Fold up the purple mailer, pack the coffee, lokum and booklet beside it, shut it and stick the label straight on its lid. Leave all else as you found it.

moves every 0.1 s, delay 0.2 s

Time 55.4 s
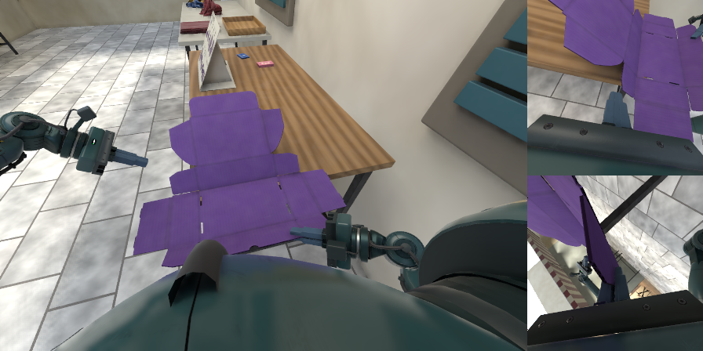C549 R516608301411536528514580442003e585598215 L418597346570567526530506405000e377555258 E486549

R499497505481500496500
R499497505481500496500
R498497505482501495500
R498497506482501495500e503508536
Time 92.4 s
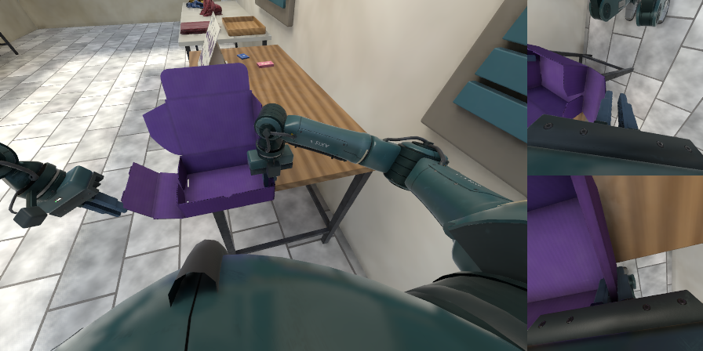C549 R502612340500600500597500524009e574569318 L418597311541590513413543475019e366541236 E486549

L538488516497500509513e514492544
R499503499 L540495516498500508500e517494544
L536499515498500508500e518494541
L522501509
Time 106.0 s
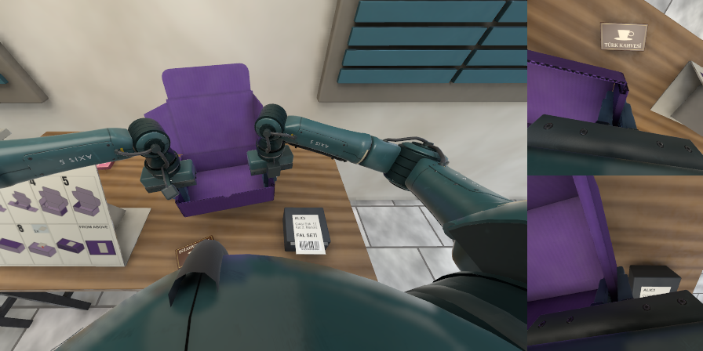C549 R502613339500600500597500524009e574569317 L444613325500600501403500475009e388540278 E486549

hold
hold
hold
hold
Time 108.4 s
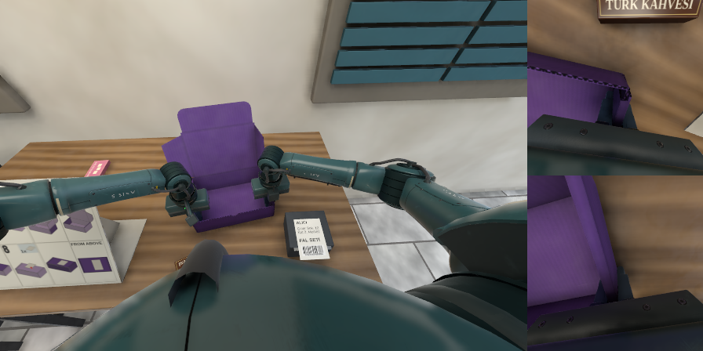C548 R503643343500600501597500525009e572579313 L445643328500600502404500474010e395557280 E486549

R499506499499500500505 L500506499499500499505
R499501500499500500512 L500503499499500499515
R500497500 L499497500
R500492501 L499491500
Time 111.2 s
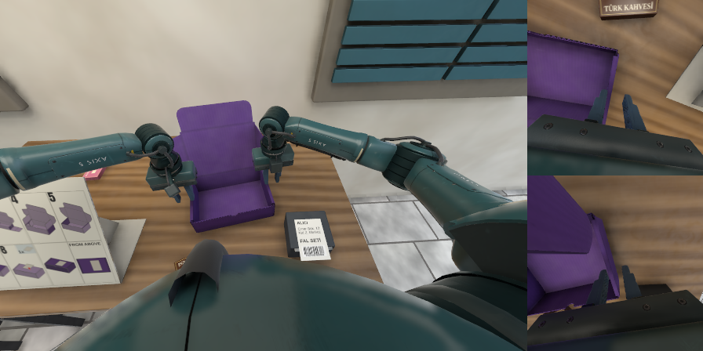C549 R507617348500600500599501516029e578568317 L442618329501600501401501486035e389542277 E486549

R541495488500529500500e536501480 L508502470500529500500
R542494487500529500506 L509502470500529500513
R542494487499528500500 L509502470499528500500
R542495488499529499506 L509503469499529500512
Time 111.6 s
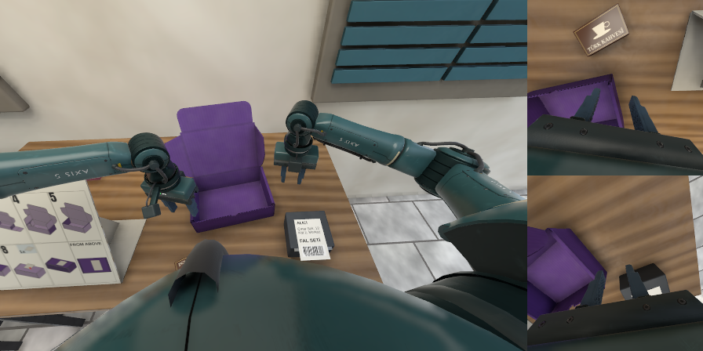C549 R524612343499600500597501475042e594567309 L445617316501600501404501529057e385542274 E486549

R540495489499528499500 L509503469500528500500
R536495489500527500500 L510505468500529500513
R521497493500516500500 L510507470500529500500
R508500498 L510513473499527500505
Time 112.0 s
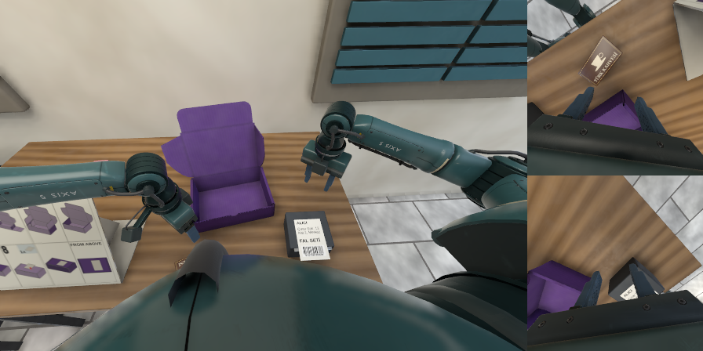C549 R542610339499600500578500437050e608562299 L449618302501600500425500566077e384542271 E486549

R500501500500501500500 L507525481499519500500
L503532490500510500500
R500500500 L501523495500504500500
hold
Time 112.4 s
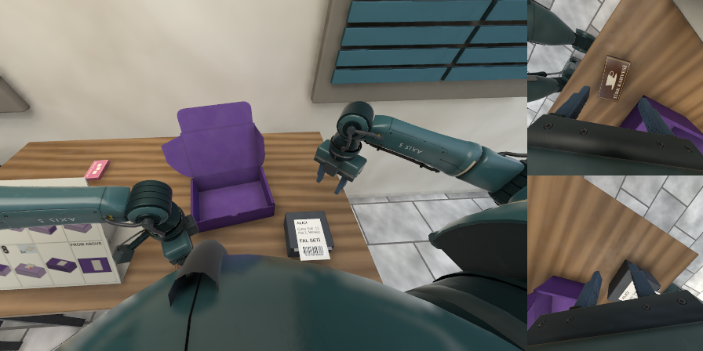C549 R545610337499600501571501430050e610562297 L453626292501600500452501588087e385547272 E486549

L500501500
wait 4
R501500500
hold
hold
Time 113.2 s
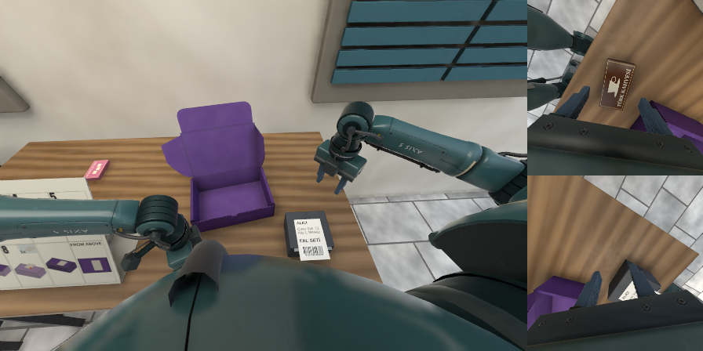C549 R545609337499600500571501430050e610561297 L453630292501600500453501588087e385548272 E486549

hold
L499518501500499500496
L498535501500499500492
L498536500
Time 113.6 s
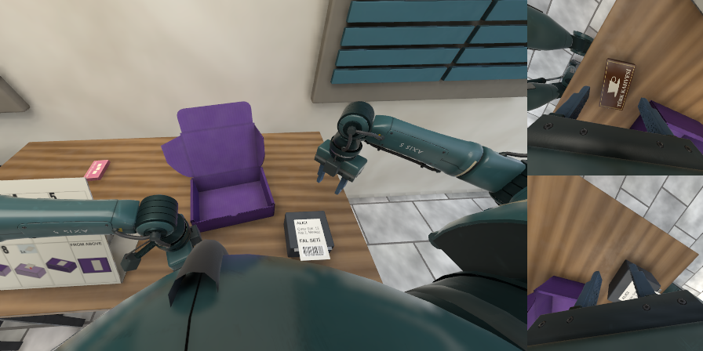C549 R545609337499600501571501430050e610561297 L453633292501600500453501588085e386550272 E486549

L499526500
L500514499
hold
hold
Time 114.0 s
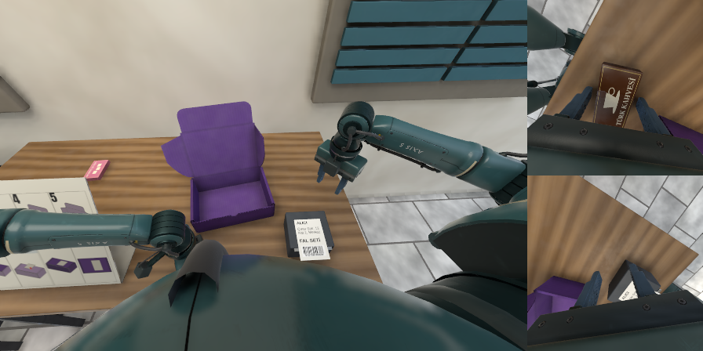C549 R545609337499600500571501430050e610561297 L452645292501600499453501588079e388556272 E486549

L500500500500500500484
hold
hold
hold
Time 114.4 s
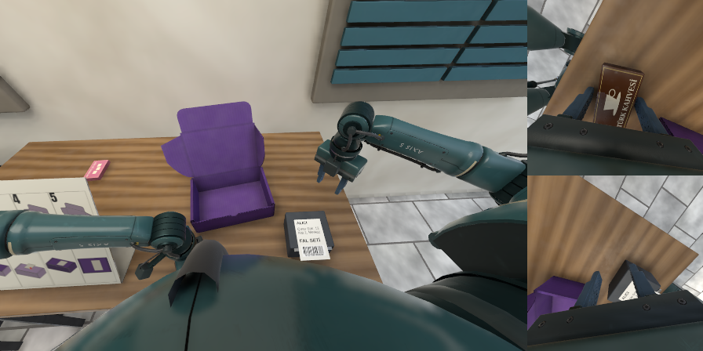C549 R545609337499600500571501430050e610561297 L452645292501600500453501588065e388556272 E486549

L500500500500500500485
hold
hold
hold
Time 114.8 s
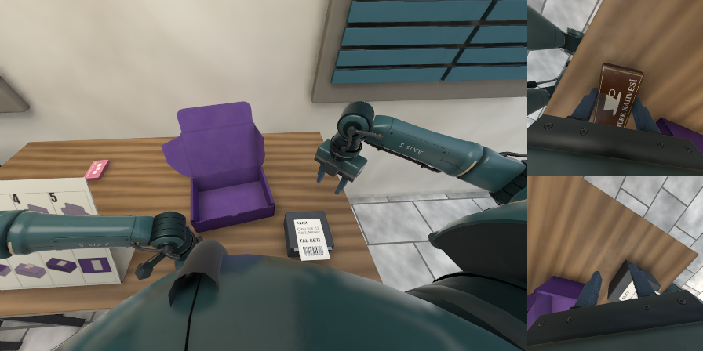C549 R545609337499600500571501430050e610561297 L452645292501600499453501588057e388556272 E486549

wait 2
L500498500
L500485501
L500472501
L499466500
L499468499
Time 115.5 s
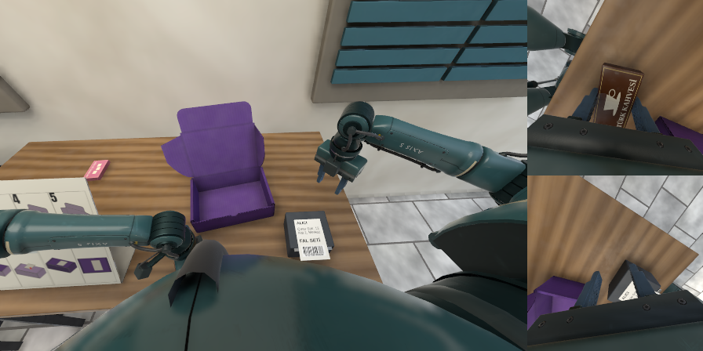C549 R545609337499600500571501430050e610561297 L452640292501600500453501588057e386553272 E486549

L500480499
hold
hold
hold
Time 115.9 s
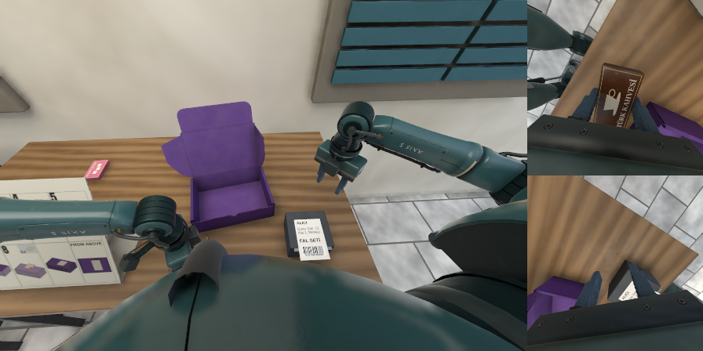C549 R545609337499600500571501430050e610561297 L452630292501600500453501588057e384548271 E486549

hold
L502483505500497500500e501489503
L506469511500493500500e503480507
R500500500 L515474522500484500500e511489514
L522488531500476500500e523500522
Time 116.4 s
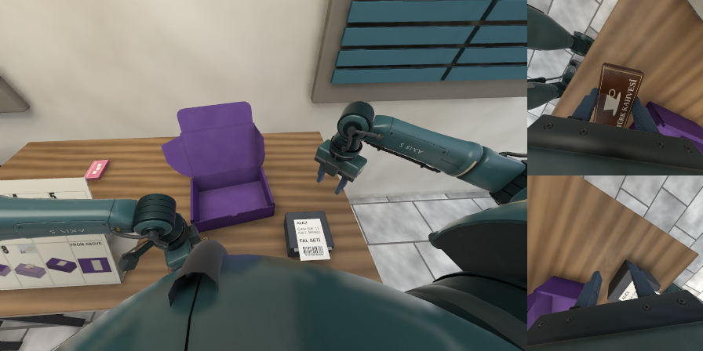C549 R545609337499600500571501430050e610561297 L453625293501600500450501586057e385544273 E486549

L526496537500472500500
L527498539500471500500
L527499539500471500500
L527499541501471500500
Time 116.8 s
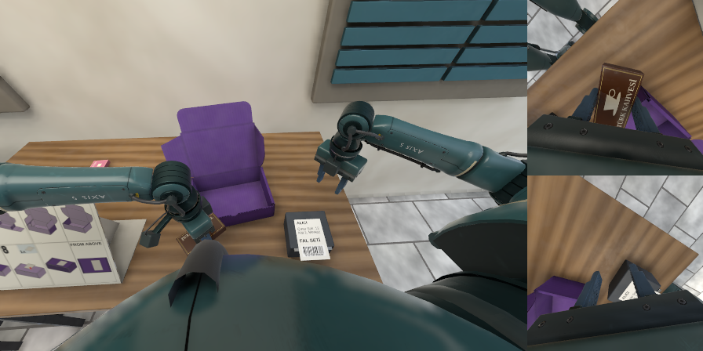C549 R545609337499600501571501430050e610561297 L462620307501600499423501564057e396545283 E486549

L527499541501472500500
L528500540501471499500
L528501540501471500500
L527501539501471500500
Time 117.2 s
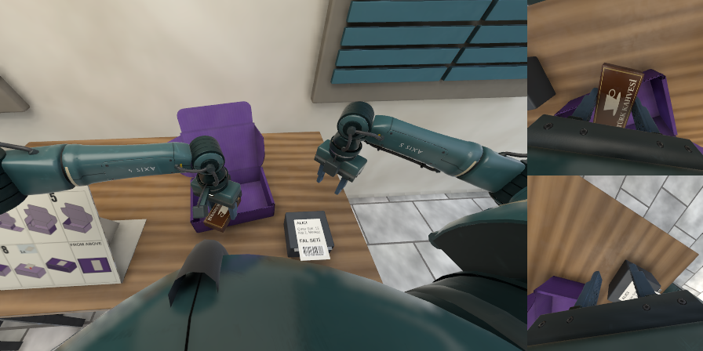C549 R545609337499600501571501430050e610561297 L474620324501600499403501525057e411548291 E486549

L528500540501471500500
L526500538501474500500
L516500523501484500500
L505500508
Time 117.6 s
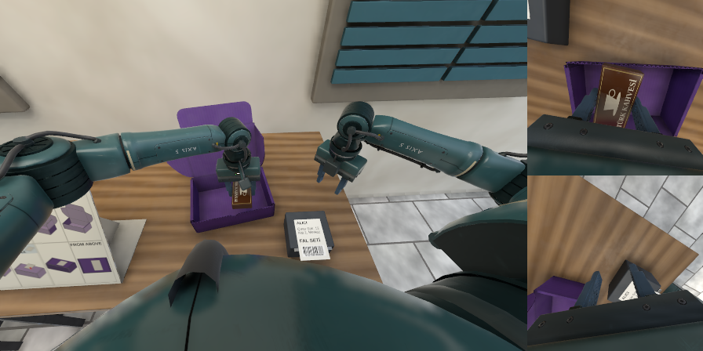C549 R545609337499600501571501430050e610561297 L486620342501600500402500482057e430550296 E486549

hold
hold
L499517500
L499534500
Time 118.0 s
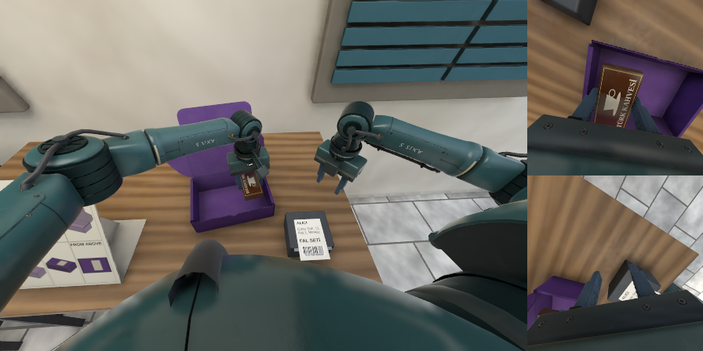C549 R545609337499600501571501430050e610561297 L489620346501600501404501473057e433550297 E486549

L499542499
L500541500
L501535500
L500527500501500500514
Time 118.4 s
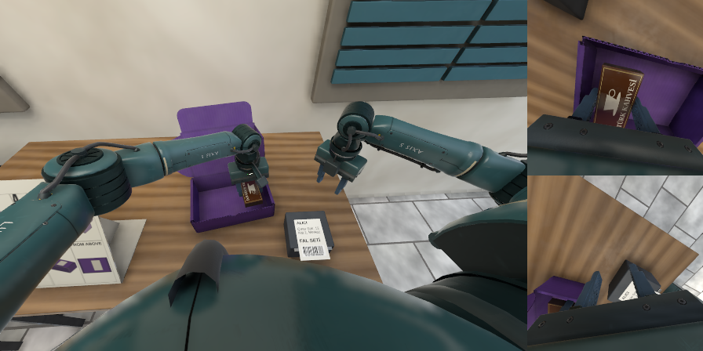C549 R545609337499600500571501430050e610561297 L488634345501600500404501473057e437559295 E486549

L500514501
L500504500500500500509
L500500500
hold
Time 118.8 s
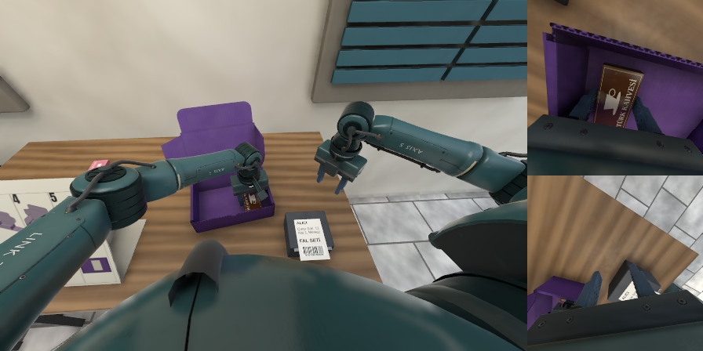C549 R545609337499600500571501430050e610561297 L489644346501600501404501473070e439563294 E486549

hold
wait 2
R501507500 L500482500
R501513500 L500464501
R501510500 L500456502
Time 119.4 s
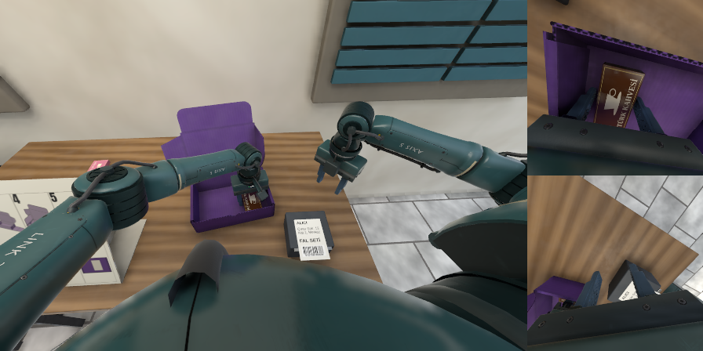C549 R545610337499600501571501430050e610562297 L489643345500600501404501473066e438561294 E486549

L500460500
L496460497500495500500
L491463492499489499500
L483474484499481498500
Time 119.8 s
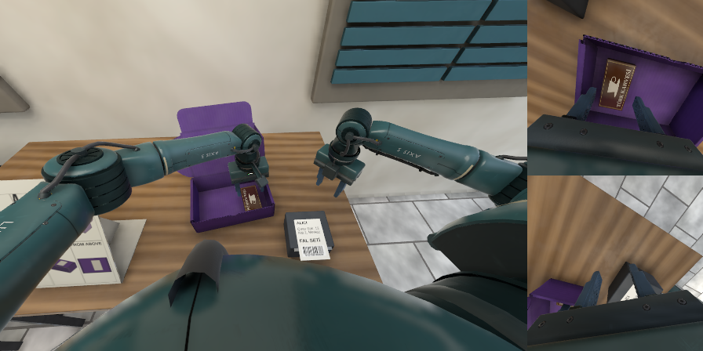C549 R546613337499600500571501430050e610562296 L488625346501600501404501472066e432551296 E486549

L477489477499475498500
L473497475499471498500
L474498475498471498500
L474499476498471498500
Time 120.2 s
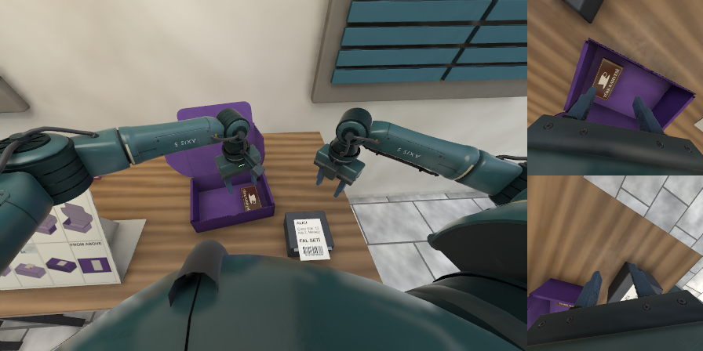C549 R546613337499600500571501430050e610562296 L480616338503600501417503444066e416548293 E486549

L473500476499470498500
L473500476499470498500
L473499475498470498500
L473499475498471498500
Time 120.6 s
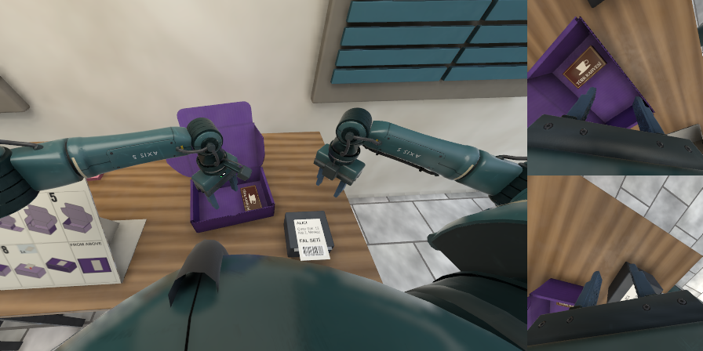C549 R546613337499600500571501430050e610562296 L469615328506600502449504414066e401548286 E486549

L473499475499471498500
L474498475499470498500
L475498476499470498500
L474498477498470498500
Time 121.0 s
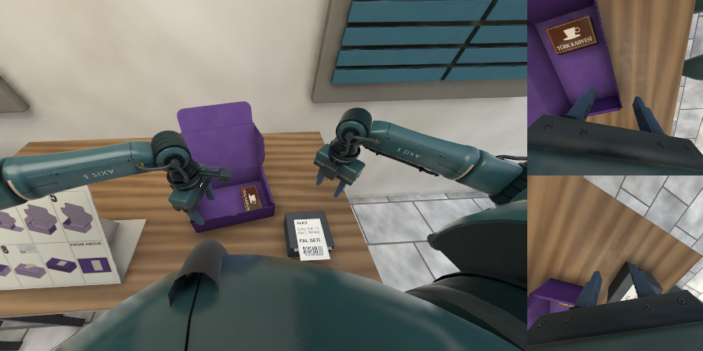C549 R546613337499600500571501430050e610562296 L457615317508600503491504401066e387548275 E486549

L474499477498471498500
L474499476499471498500
L477499478499473498500
L485499486499482499500e489496481
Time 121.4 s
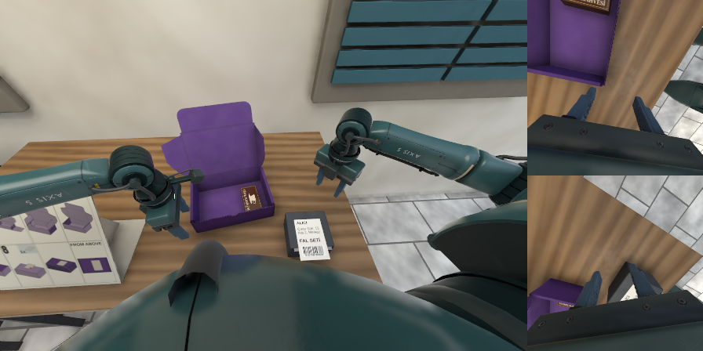C549 R546613337499600500571501430050e610562296 L446614307509599505534502406066e377548261 E486549

hold
hold
hold
B499500499
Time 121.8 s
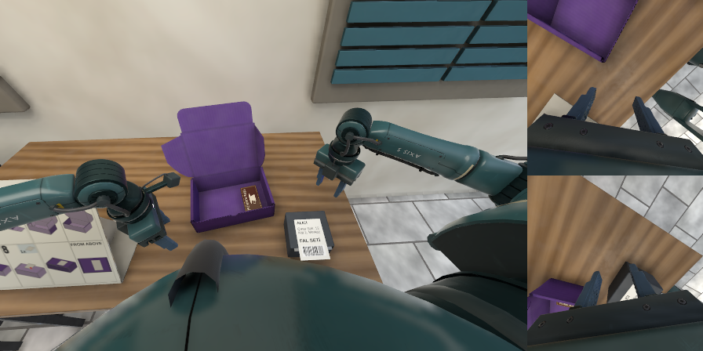C549 R546613337499600500571501430050e610562296 L440614302510599507554501416066e374547256 E486549

B499505492
B498513479
B497521465
R499500500 B497526455
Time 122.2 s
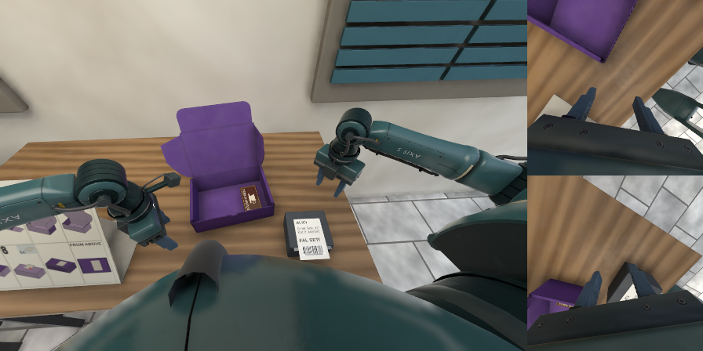C549 R545613337499600500571501430050e609562295 L440614302509599506553501415066e373547257 E486549

B497529452
B497527455
B497522463
B498514476
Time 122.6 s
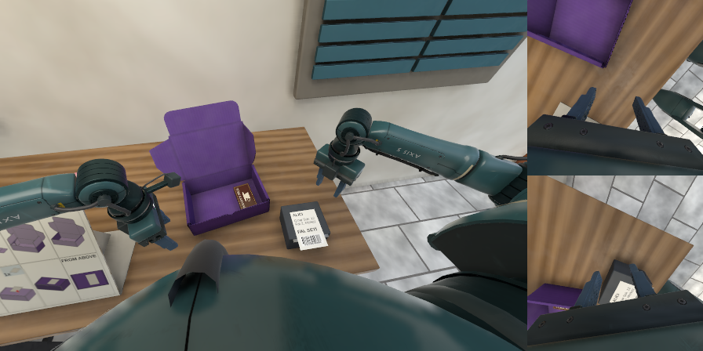C549 R546613338499600501571501430050e610562294 L440614302509599506553500415066e373547257 E486549

B499506490
B500501498
B500500499
B499501497
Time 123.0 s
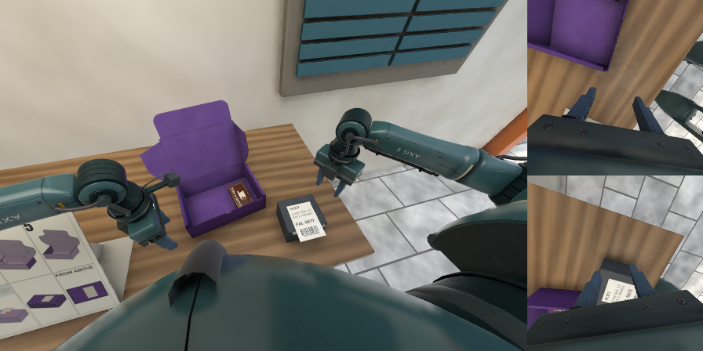C549 R546613338499600501571501430050e610562297 L440614302509599506553500415066e374547256 E486549

B499503495
B499505493
B499506491
B499506490
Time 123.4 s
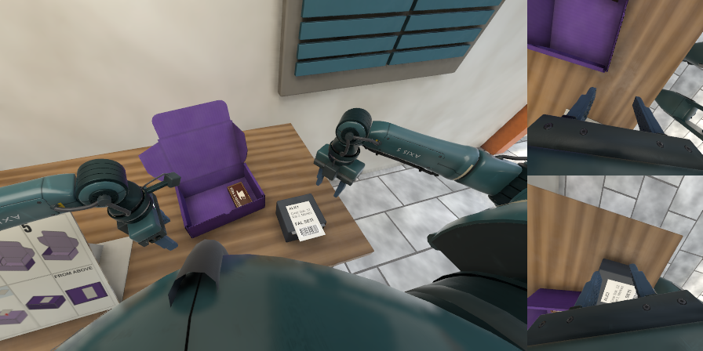C549 R546613338499600501571501430050e610562296 L440614302509599507553501415066e374547256 E486549

B499506489
B499507488
B499508486
B499509486
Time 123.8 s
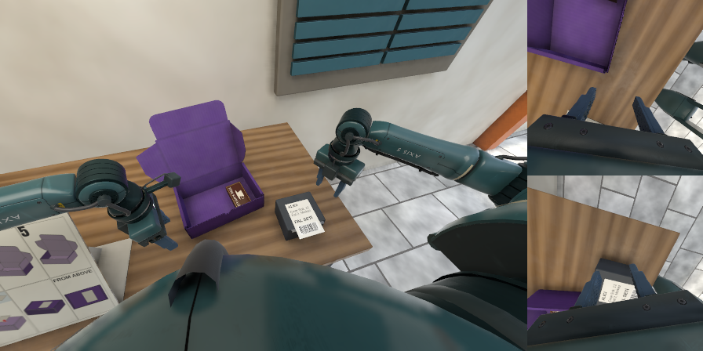C549 R546613338499600500571501430050e610562296 L440614302509599506553500415066e374547256 E486549

B499509485
B499509484
B498510483
B498510483
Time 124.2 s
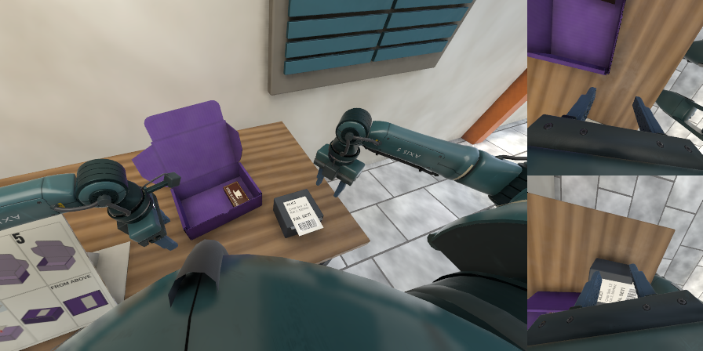C549 R546613338499600501571501430050e610562296 L440614302509599506553500415066e374547257 E486549

B498510483
B499510482
B499511482
B498511482
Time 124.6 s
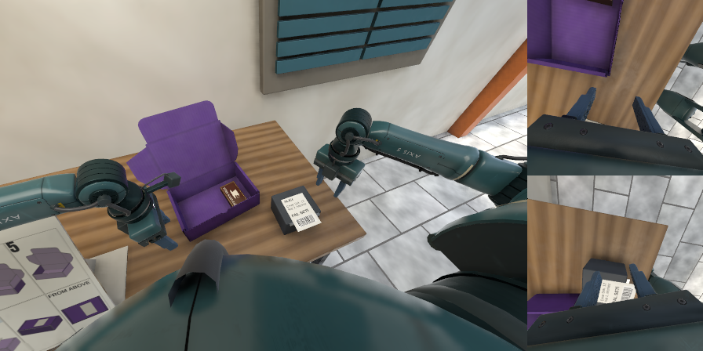C549 R546613338499600501571501430050e610562295 L440614302509599506553500415066e374547257 E486549

B498511482
B498510483
B499510483
B499510484
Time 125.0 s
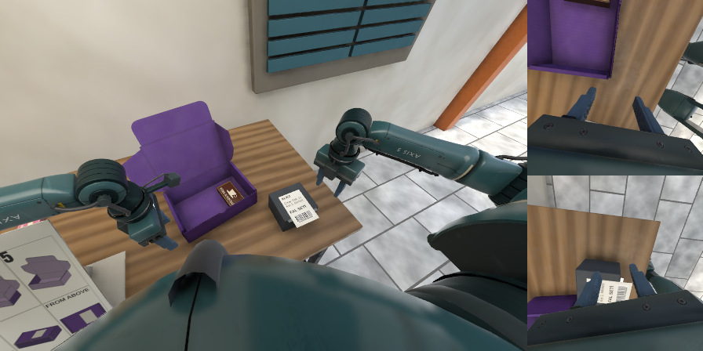C549 R546613338499600501571501430050e610562296 L440614302509599507553501415066e374547257 E486549

B499509485
B498509485
B498508486
B499508487
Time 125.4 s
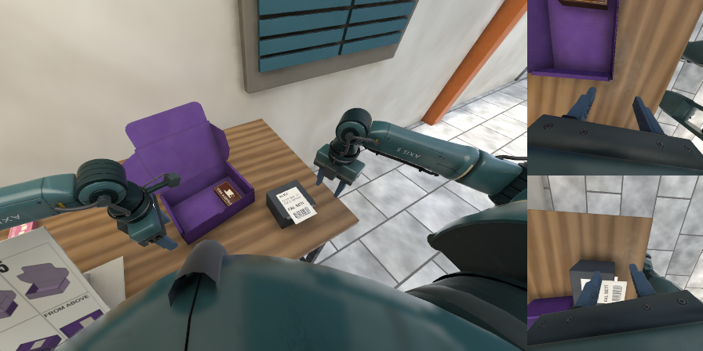C549 R546613338499600501571501430050e610562296 L440614302509599506553500415066e374547256 E486549

B499507488
B499506489
B499505491
B500505493
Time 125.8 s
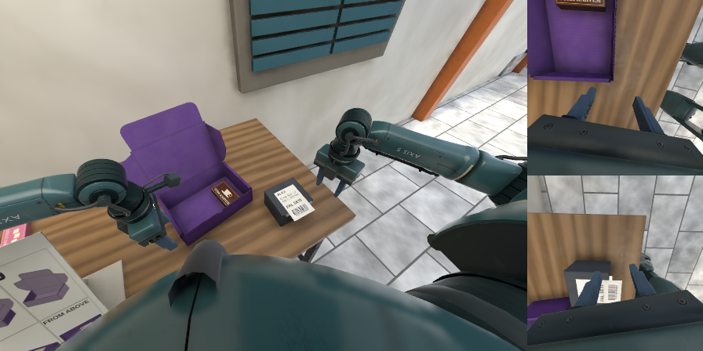C549 R546613337499600500571501430050e610562296 L440614302509599506553500415066e374547256 E486549

B500504494
B499503495
B499502496
hold
